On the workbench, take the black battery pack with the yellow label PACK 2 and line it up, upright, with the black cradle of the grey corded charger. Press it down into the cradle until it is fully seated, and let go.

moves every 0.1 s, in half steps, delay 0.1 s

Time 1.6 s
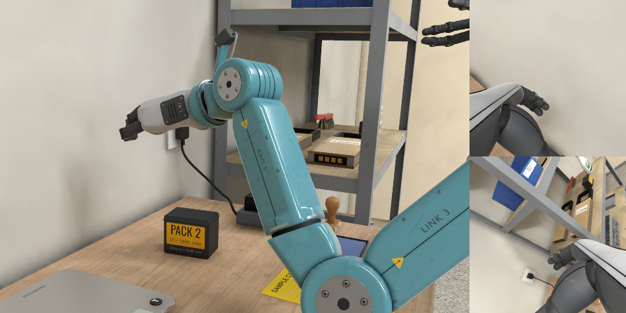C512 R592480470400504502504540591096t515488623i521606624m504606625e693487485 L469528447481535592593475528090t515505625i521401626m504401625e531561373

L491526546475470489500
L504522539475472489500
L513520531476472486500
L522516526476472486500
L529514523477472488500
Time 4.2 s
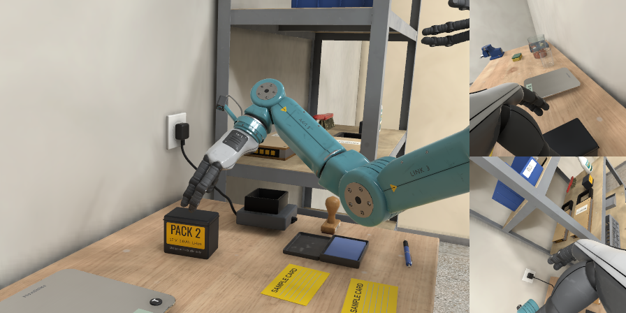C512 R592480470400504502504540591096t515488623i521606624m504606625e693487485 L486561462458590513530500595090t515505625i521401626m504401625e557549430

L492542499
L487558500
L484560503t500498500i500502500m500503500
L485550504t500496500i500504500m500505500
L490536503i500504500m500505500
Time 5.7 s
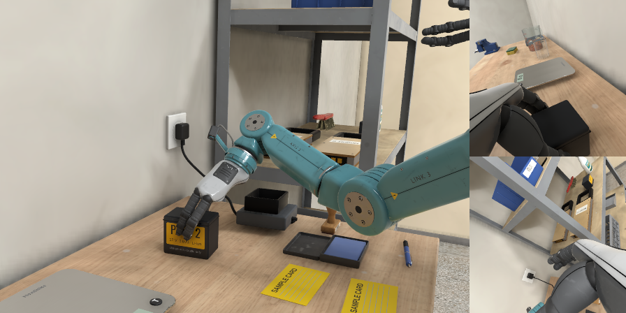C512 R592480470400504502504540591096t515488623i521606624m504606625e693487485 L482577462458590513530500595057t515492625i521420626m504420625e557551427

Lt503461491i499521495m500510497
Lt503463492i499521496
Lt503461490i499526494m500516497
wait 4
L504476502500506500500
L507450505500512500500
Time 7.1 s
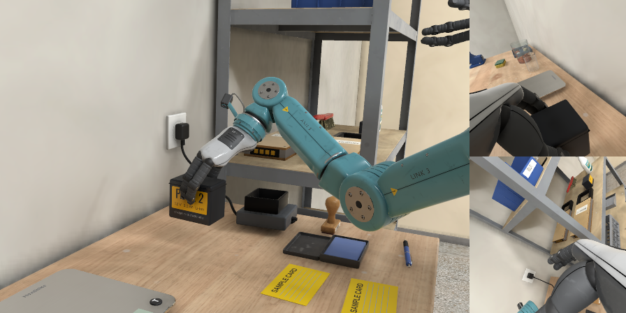C512 R591480470400504502504540591096t515488623i521606624m504606625e693487485 L485558467461589523550500587054t515488625i520420625m504420626e558550429

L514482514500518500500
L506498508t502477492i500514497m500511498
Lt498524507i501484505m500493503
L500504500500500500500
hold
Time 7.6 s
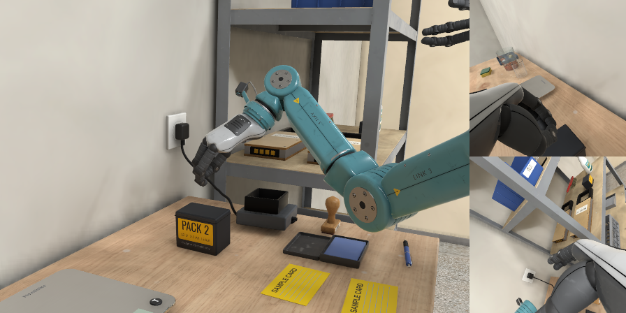C512 R592480470400504502504540591096t515488623i521606624m504606625e693487485 L488555470464590526559500581013t516462621i521437624m504433624e559551429

L500500500t499510502
hold
L500502500500498500500t500504500i500496500m500497500
L500508500500494500500t500509500i500491500m500492500
L501514502500490500500t500514500i500486500m500487500
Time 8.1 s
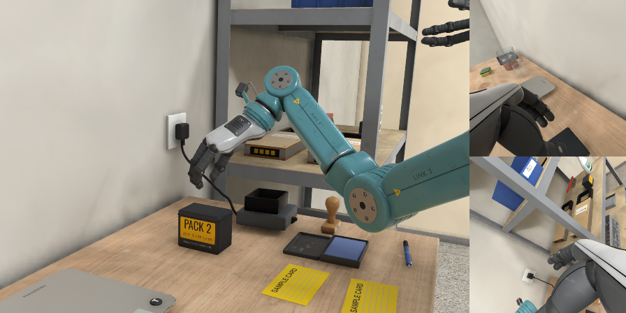C512 R592480470400504502504540591096t515488623i521606624m504606625e693487485 L488556469464589526558500582043t515482624i521424625m504424625e559551429

L501520502500488500500t500517500i500483500m500483500
L501526502500486500500t500518500i500482500m500482500
L501532502500486500500t500514500i500487500m500486500
L503540500500488500500
L503546500500490500500
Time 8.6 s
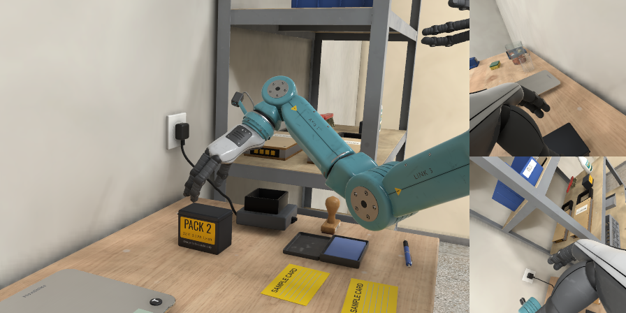C512 R592480470400504502504540591096t515488623i521606624m504606625e693487485 L488562470461589522549500587087t515504625i521402625m504402626e560551430

L502552499500492500500
L500554500
L502550499t500495500i500505500m500505500
L500542500m500509500
L500530500i500504500m500504500
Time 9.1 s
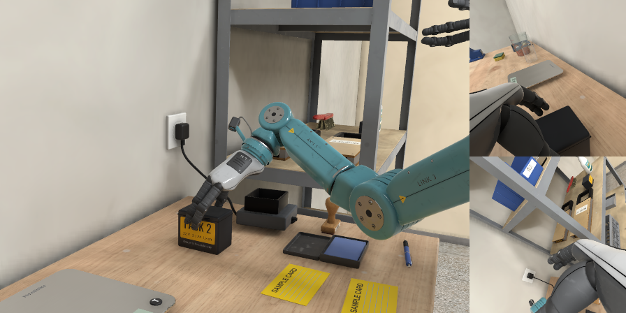C512 R592480470400504502504540591096t515488623i521606624m504606625e693487485 L488576469460589520545500589082t515502625i521405626m504405626e562554428

L500516500t500496500i500504500m500504500
Lt500496500i500504500m500503500
Lt500501500i500499500m500500499
Lt500491500i500505500m500503499
Lt500499500i500502500m500502500
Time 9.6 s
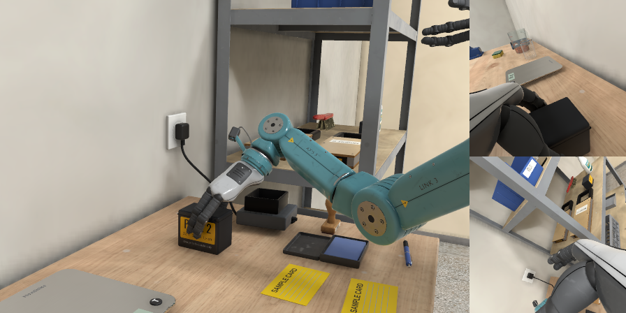C512 R592480470400504502504540591096t515488623i521606624m504606625e693487485 L488578469460589520545500589075t515498625i521408626m504409625e562555427

Lt500493500i500508500m500508501
Lt500491500i500511500m500512501
Lt500490500i500511500m500512500
Lt500490500i500511500m500511500
Lt500494500i500504500m500503499
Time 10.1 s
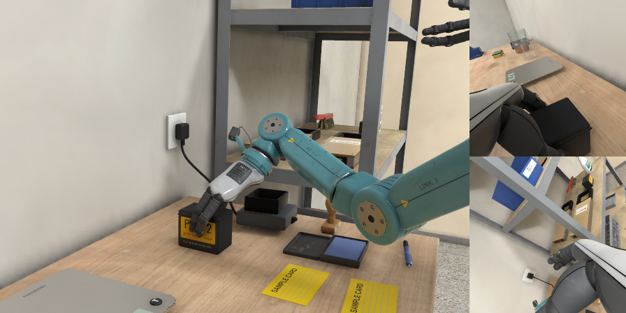C512 R592480470400504502504540591096t515488623i521606624m504606625e693487485 L488578469460589520545500589056t515491625i521420626m504420626e562555427

L501500502t501478497i500512498m500506498
Lt502463492i499521496m500511497
Lt503462491i499523495m500512497
Lt503461489i499526494m500516496
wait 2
Lt503461490
hold
L500494500
L503474500500504500500
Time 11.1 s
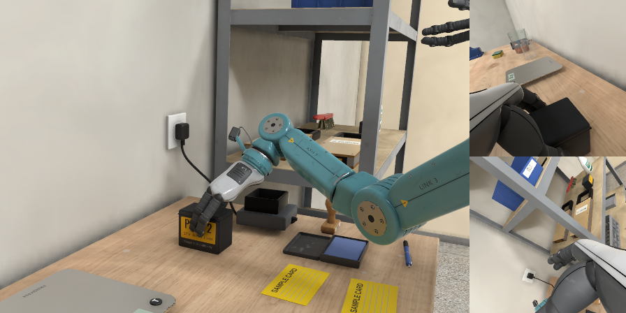C512 R592480470400504502504540591096t515488623i521606624m504606625e693487485 L488578470460589520545500589054t515488624i521420625m504420626e562555427

L504448505500510500500
L509420511500520500500
L514406514500526500500
L520422517500530500500
L521448522500532500500
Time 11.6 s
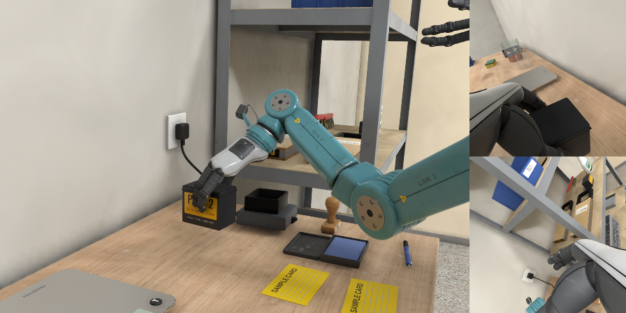C512 R591480470400504502504540591096t515488623i521606624m504606625e693487485 L491561472464590526558500582054t515488624i520420625m503420626e563553429

L518470522500526500500
L513482515500516500500
L506490508500508500500
hold
hold
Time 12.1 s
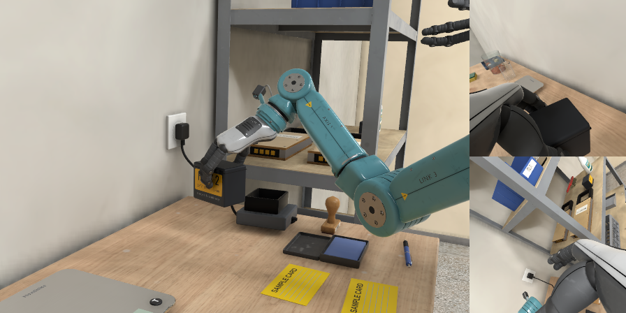C512 R591480470400504502504540591096t515488623i521606624m504606625e693487485 L494556476469590531571500571054t515488624i520420625m503420626e564553429

L500498497501500502500
hold
hold
hold
L506498508500508500500
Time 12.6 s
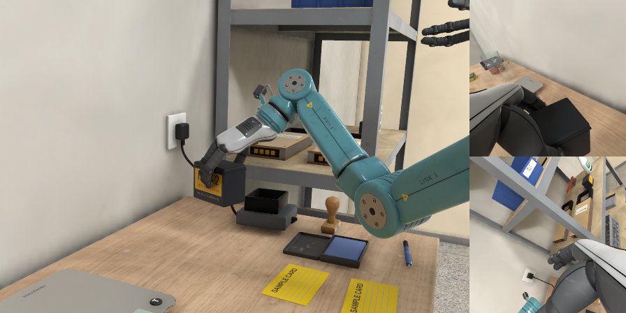C512 R591480470400504502504540591096t515488623i521606624m504606625e693487485 L494556476468589532571500571054t515488624i520420625m503420626e564553429

L514496514500516500500
L522496523500526500500
L527496529500532500500
L530496533500534500500e506512492
L530494533500536500500
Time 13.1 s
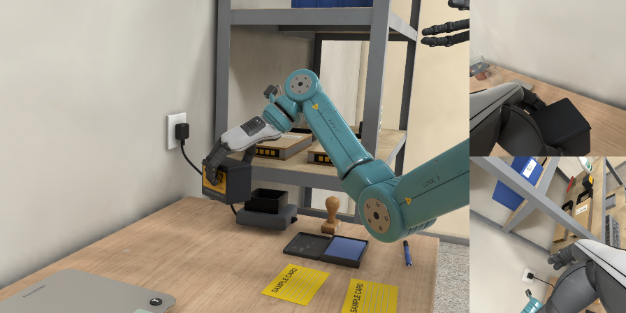C512 R591480470400504502504540591096t515488623i521606624m504606625e693487485 L499556482475589537583500555054t515488624i520420625m503420626e566556428

L528496534500536500500
L528496534500536500500e495510491
L531496534500536500500e484510487
L528494534500536500500e488506489
L528494534502536499500e495504494
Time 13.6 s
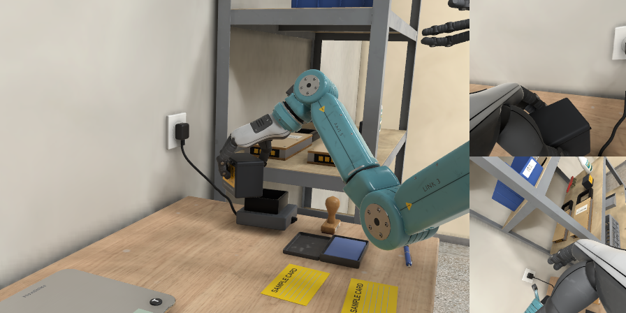C512 R591480471400504502504540591096t515488623i521606624m504606625e693487485 L508555492490590543597501522054t515488624i520420625m503420626e564558426

L528494534502536499500t502461490m501516496e488502492
L528498534500536500500e477502488
L527498532501536502500e472500485
L527500532500538500500e470500486
L527500532502536499500e469496487
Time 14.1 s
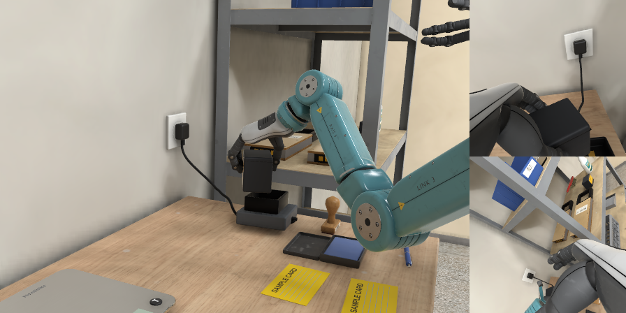C512 R591480470400504502504540591096t515488623i521606624m504606625e693487485 L515555500502589545600501493054t514488624i521420625m504420626e559558423

L521506529502532499500e469496487
L518508524502528499500e472496485
L513514515500520500500e476500484
L508514509500514500500e483502486
L503510503e490504491
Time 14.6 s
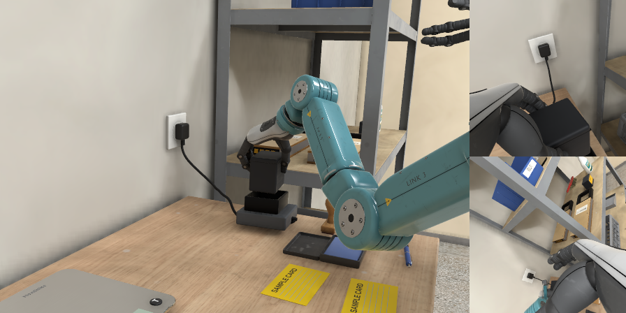C512 R591480470400504502504540591096t515488623i521606624m504606625e693487485 L520558507513590542595501469054t514488624i521420625m504420626e553558420

hold
hold
hold
hold
L499504498t505461490
L497510497497498497500
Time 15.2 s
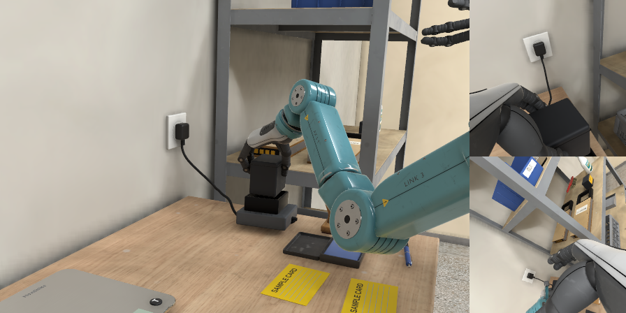C512 R591480471400504502504540591096t515488623i521606624m504606625e693487485 L520560507515589542594500467054t514488624i521420625m504420626e552558419

L497516497
L502518499
L502520499
L500518500
L499518498
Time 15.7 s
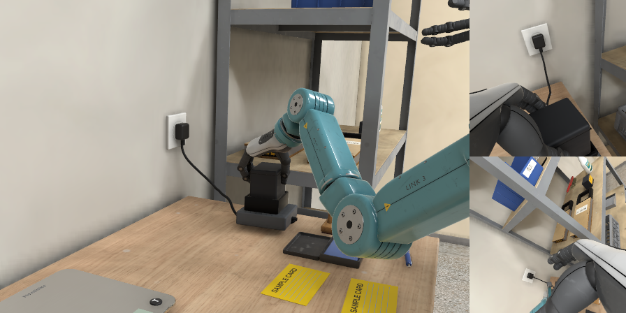C512 R591480470400504502504540591096t515488623i521606624m504606625e693487485 L520565507515590541595499468054t515489624i521420625m504420626e553560418

L502518499
L502514499
L500512500
hold
hold
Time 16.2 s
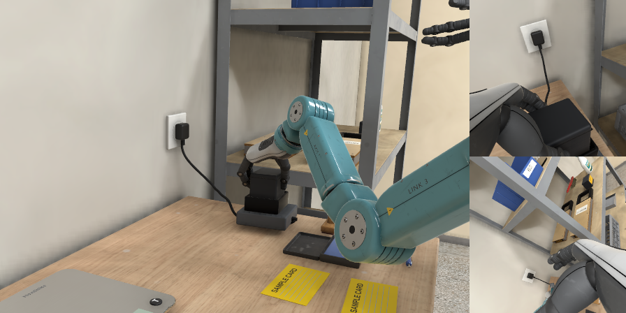C512 R592480470400504502504540591096t515488623i521606624m504606625e693487485 L520567507515589542595499467054t515489624i521420625m504420625e553561417

hold
L500512500t501479497i500513498m500508499
L500510500t499500500i500500501m500501500
L500506500t500501500i500499500m500499500
L500498500t500501500i500498500m500498500
L499484496t500501500i500498500m500498500
L498466488t500502500i500497500m500497500
L495446481t500507500i500492500m500492500
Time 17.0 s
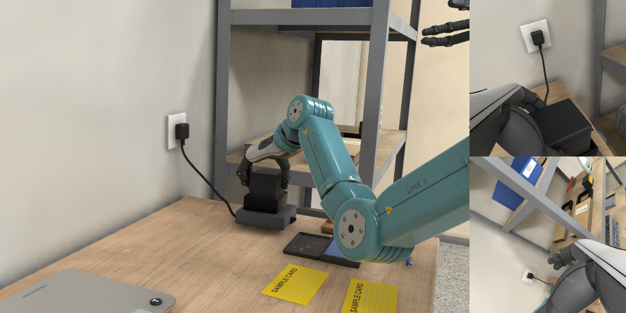C512 R591480471400504502504540591096t515488623i521606624m504606625e693487485 L520564506515590542595499468061t515492624i521417626m504416625e553560417

L495432473t500510499i500487499m500485499
L501428463t500511500i500486500m500484500
L509434454t500507500i500492500m500492500
L513448453i500498500m500499500
L515460456
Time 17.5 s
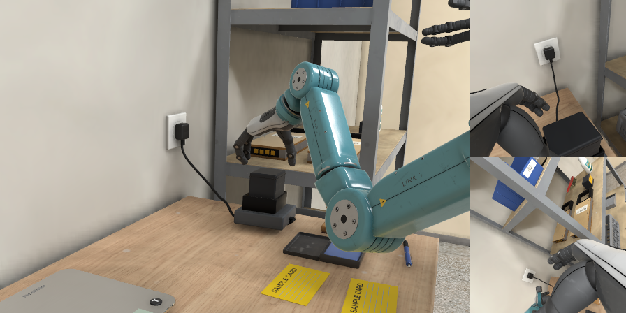C512 R592480470400504502504540591096t515488623i521606624m504606625e693487485 L520549497515590542595499468088t515504624i521402626m504401625e549557418

L513474466
L508484475
L503492487
L502498496t500499500
hold
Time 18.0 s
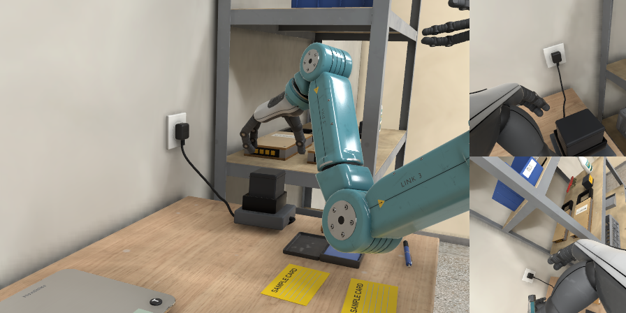C512 R592480470400504502504540591096t515488623i521606624m504606625e693487485 L523543490515590542595499468087t515504624i521403626m504402625e549557417

hold
hold
hold
hold
hold
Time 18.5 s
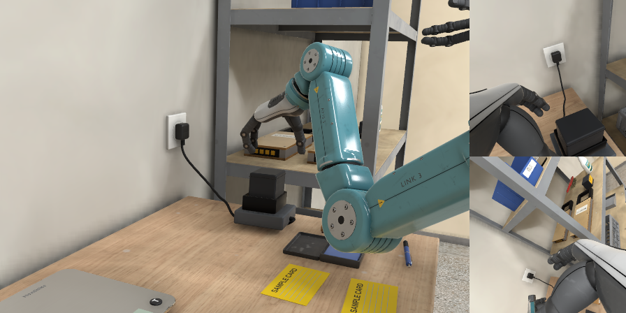C512 R592480470400504502504540591096t515488623i521606624m504606625e693487485 L523543490515590542595499468086t515503624i521403626m504402625e549557417

hold
hold
hold
hold
hold
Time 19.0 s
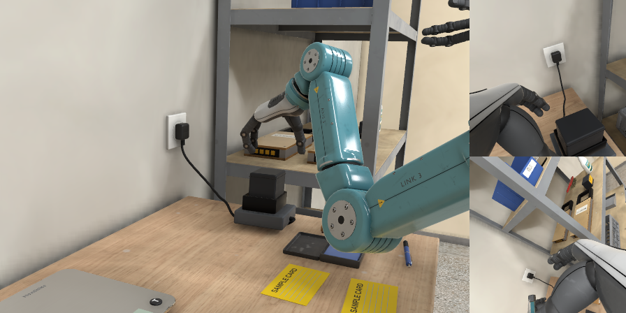C512 R592480470400504502504540591096t515488623i521606624m504606625e693487485 L523543490515590542595499468086t515503624i521403626m504402625e549557417

done
